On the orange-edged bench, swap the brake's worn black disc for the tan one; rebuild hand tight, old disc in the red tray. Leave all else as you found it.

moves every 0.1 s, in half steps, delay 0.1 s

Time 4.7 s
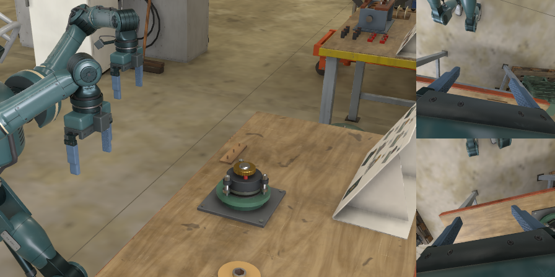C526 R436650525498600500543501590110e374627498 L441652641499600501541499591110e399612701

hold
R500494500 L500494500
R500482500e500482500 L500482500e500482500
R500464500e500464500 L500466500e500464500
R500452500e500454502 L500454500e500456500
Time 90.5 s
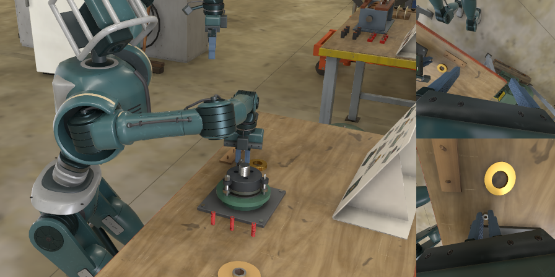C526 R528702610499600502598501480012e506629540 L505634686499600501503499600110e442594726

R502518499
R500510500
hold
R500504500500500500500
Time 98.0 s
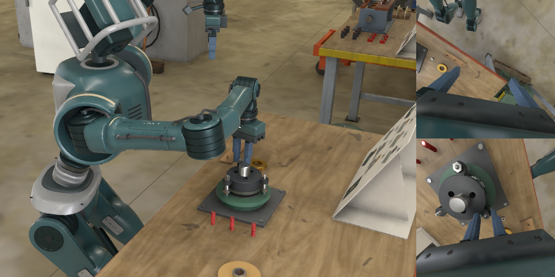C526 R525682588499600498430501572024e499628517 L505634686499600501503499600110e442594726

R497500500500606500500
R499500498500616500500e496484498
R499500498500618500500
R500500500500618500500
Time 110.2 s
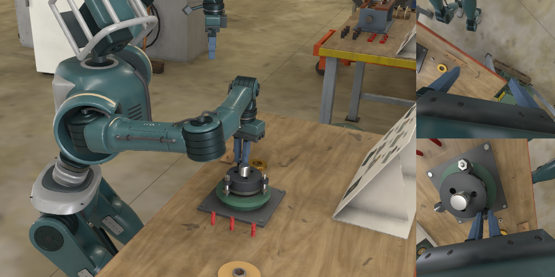C526 R525682587500600498418501557020e499629517 L505634686499600501503499600110e442594726

R498500501500560500500
R498500501500584500500e498484504
R498500501500606500500
R498500501500616500500
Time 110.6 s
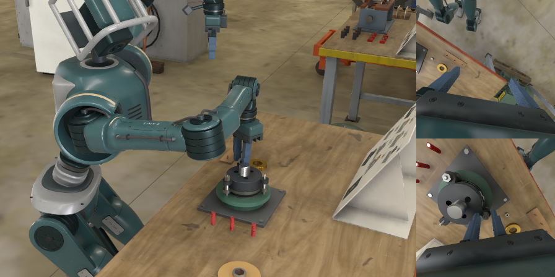C526 R525682588499600498458501591024e499626517 L505634686499600501503499600110e442594726

R500500500500618500500
R500502500500618500500e497484503
R500500500500618500500
R500498500500618500500
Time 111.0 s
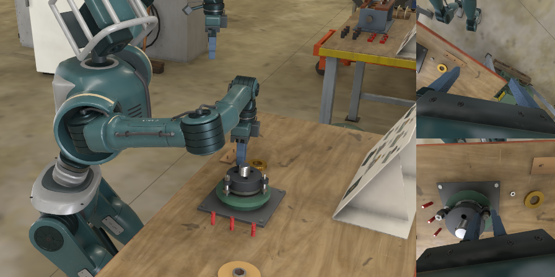C526 R525682588498600500534501594024e498624517 L505634686499600501503499600110e442594726

R502500499500618500500
R502500499500618500500e496482501
R499500498500618500500
R499500498500618500500
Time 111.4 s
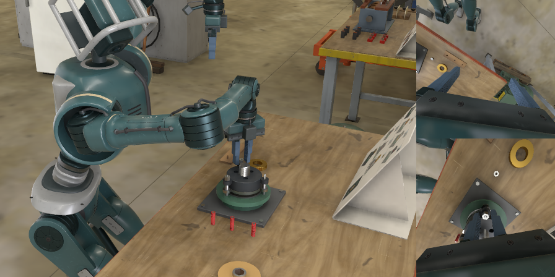C526 R526682587498600501595501532024e498621518 L505634686499600501503499600110e442594726

R500502500500618500500e495480504
R500500500500618500500
R500498500500618500500
R500500500500618500500
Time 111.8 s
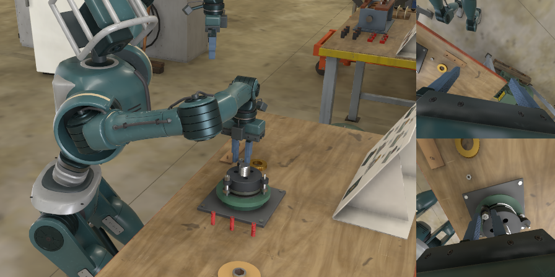C526 R525682587500600502577501436024e496616518 L505634686499600501503499600110e442594726

R500500500500616500500e492476507
R500500500500616500500
R498500501499618498500
R500500500499618498500
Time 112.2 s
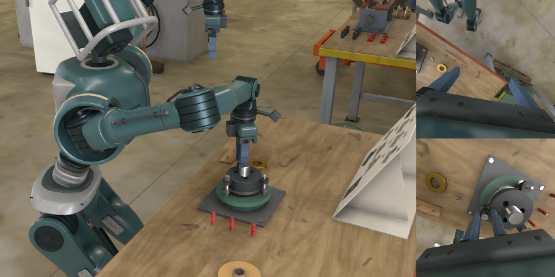C526 R525682587502600501499501400024e495611520 L505634686499600501503499600110e442594726

R501500502500618500500
R501500502500618500500e492474512
R500502500500610500500
R500500500500568500500
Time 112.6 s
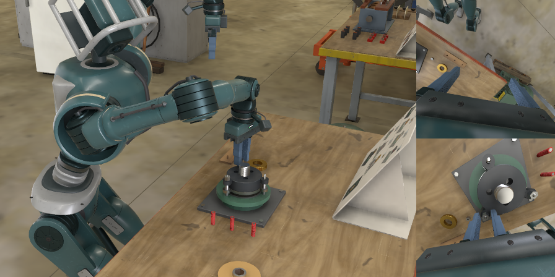C526 R525682587502600499428501430024e494608522 L505634686499600501503499600110e442594726

hold
R500500500500504500500
hold
R500500500
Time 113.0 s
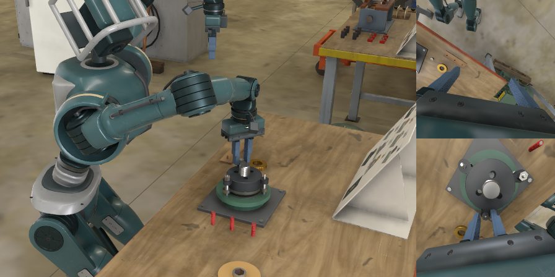C526 R525682587502600499411501455024e493606523 L505634686499600501503499600110e442594726

R500500500500498500476
R501500502500492500500
R503500500500482500500
R500500500500462500500
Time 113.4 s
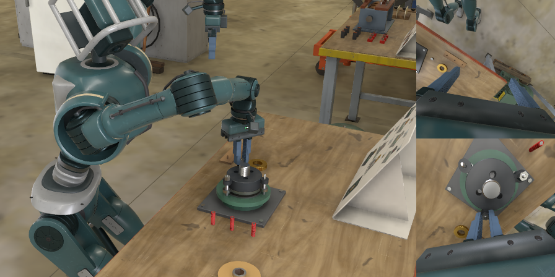C526 R525682587502600499412501453013e493606523 L505634686499600501503499600110e442594726

R500500500500440500500
R501498502500414500500
R501498502500394500500e506518492
R501498502500384500500
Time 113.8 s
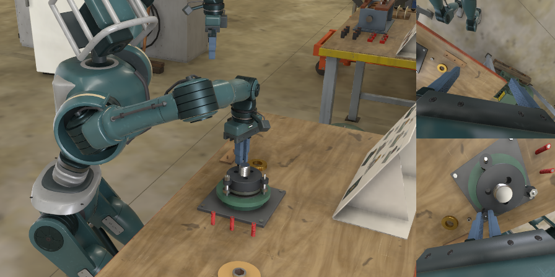C526 R525682587502600499441501419013e494609521 L505634686499600501503499600110e442594726

R501498502500382500500
R501498502501382502500
R500500500501382502500e505518493
R500498500500382500500
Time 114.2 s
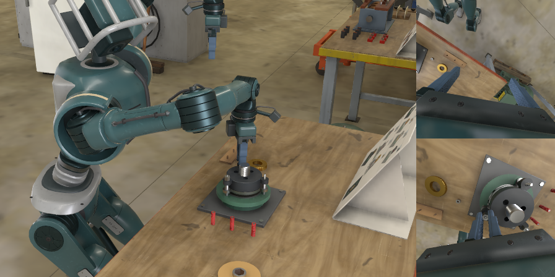C526 R525682587501600502536501407013e496615519 L505634686499600501503499600110e442594726

R500498500500382500500
R500498500500382500500
R501498502500382500500
R500498500501382502500e503514497
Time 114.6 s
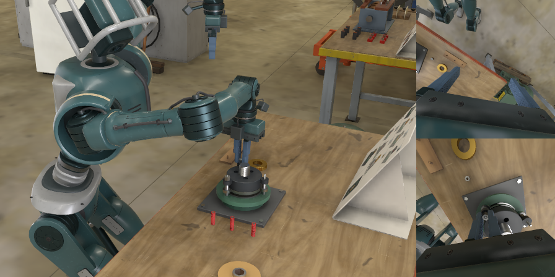C526 R526682588500600502592501460012e497618519 L505634686499600501503499600110e442594726

R502498499501384502500
R502498499500384500500
R502498499500382500500
R503498500500382500500e503510500
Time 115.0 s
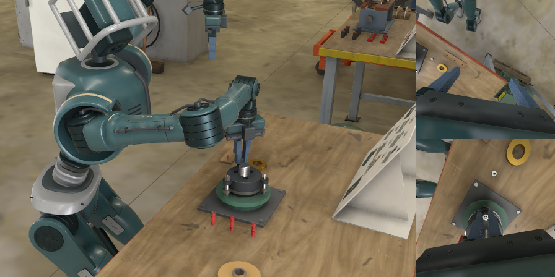C526 R525682588498600501583502556012e498623518 L505634686499600501503499600110e442594726

R501498502500382500500
R501498502500382500500
R501498502500382500500
R501498502500382500500e502508499
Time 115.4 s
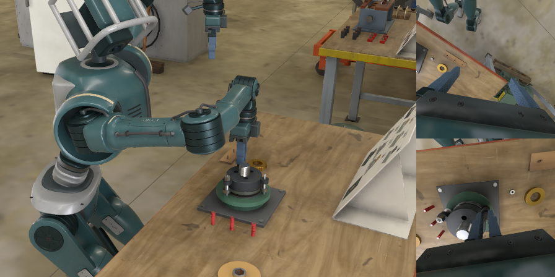C526 R525682588498600499519502598012e499625517 L505634686499600501503499600110e442594726

R503498500500382500500
R503498500500382500500
R501498502500390500500
R501498502500432500500
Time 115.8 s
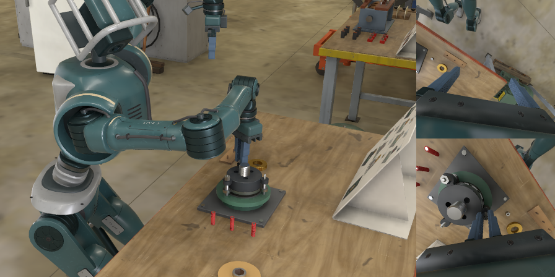C526 R525682588499600497436501576012e499628517 L505634686499600501503499600110e442594726

R501498502500476500500
hold
hold
R501498502500504500515
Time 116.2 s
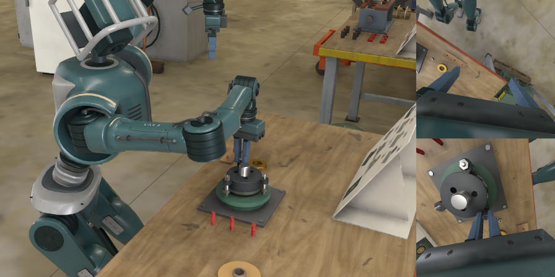C526 R525682588500600497415501553012e499629517 L505634686499600501503499600110e442594726

R503498500500510500512
R501500502500520500500
R500500500500534500500
R500500500500568500500e497486500
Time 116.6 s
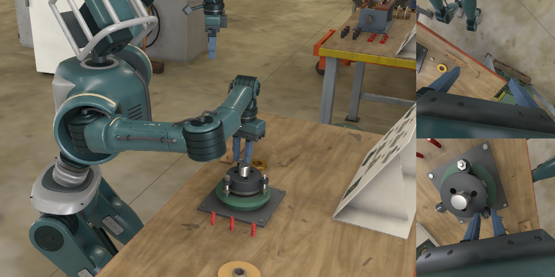C526 R525682588500600497420501560024e500629517 L505634686499600501503499600110e442594726

R500500500500600500500
R498500501500614500500
R498500501500618500500
R499498498500618500500e496484498
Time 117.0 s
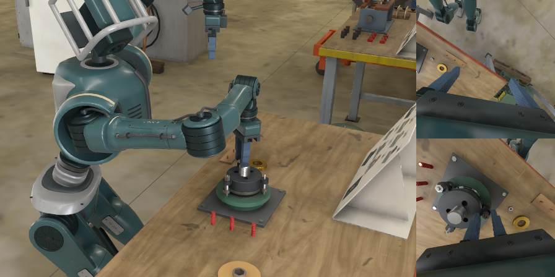C526 R525682588498600498485502599024e499626518 L505634686499600501503499600110e442594726

R499498498500618500500
R500500500500618500500
R501502502500618500500e496484501
R500500500500618500500
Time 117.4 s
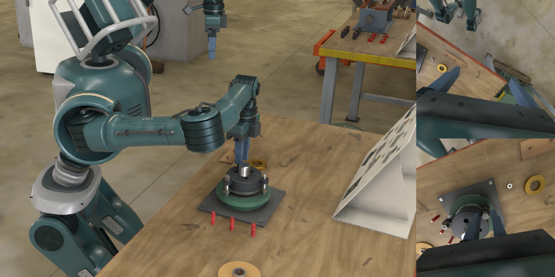C526 R526682588497600500568502573024e498623518 L505634686499600501503499600110e442594726

R500498500500616500500
R500500500500616500500
R501502502499618498500e495480504
R500500500499618498500
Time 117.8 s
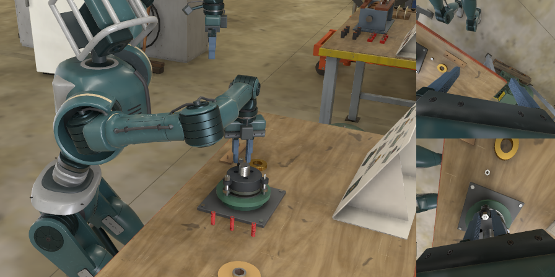C526 R526682588498600502600502493024e497619519 L505634686499600501503499600110e442594726

R499500498500618500500
R500500500502618499500e494480502
R502500499500618500500
R500500500500618500500
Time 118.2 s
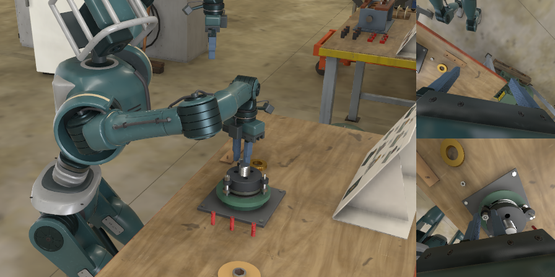C526 R526682587501600502565501424024e497616519 L505634686499600501503499600110e442594726

R498500501500610500500e492478507
R498500501500568500500
hold
hold
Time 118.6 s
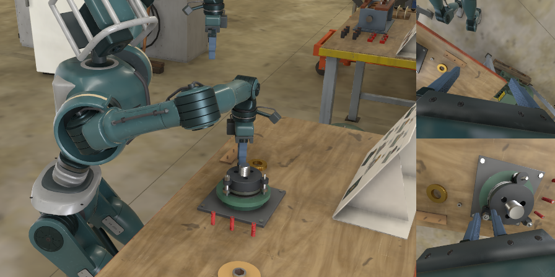C526 R525682587502600501496501400024e495612520 L505634686499600501503499600110e442594726

R500500500500500500500
hold
hold
R500500500500496500476
R500500500500490500500
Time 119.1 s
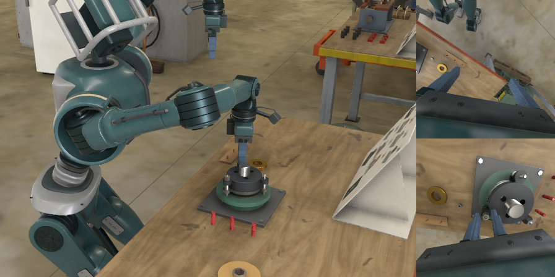C526 R525682587502600501496501400024e495612520 L505634686499600501503499600110e442594726

R499498498500482500500
R499498498500466500500
R500500500500432500500
R500500500500400500500
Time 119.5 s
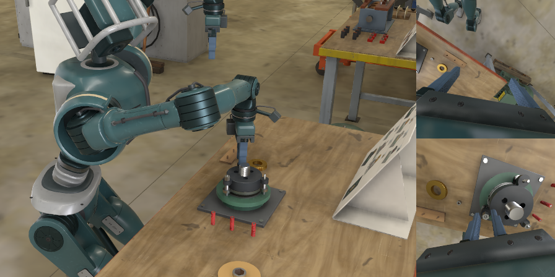C526 R525681587502600501511501401024e495613520 L505634686499600501503499600110e442594726

R501500502500386500500e505516493
R500500500500384500500
R500500500500382500500
R500500500500382500500
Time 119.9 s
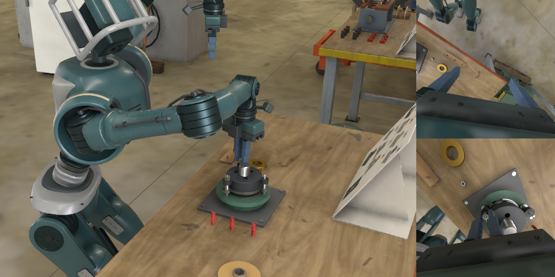C526 R526681588500600502586501449014e497618518 L505634686499600501503499600110e442594726

R500500500500384500500e503514497
R500500500500384500500
R500498500500382500500
R500498500500382500500
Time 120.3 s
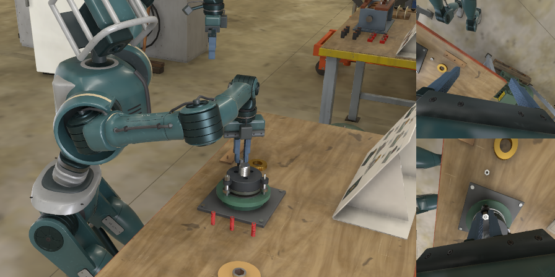C526 R525681588498600502597501525014e498621518 L505634686499600501503499600110e442594726

R500498500500384500500e504512502
R500498500500384500500
R501496502500382500500
R503496500500382500500
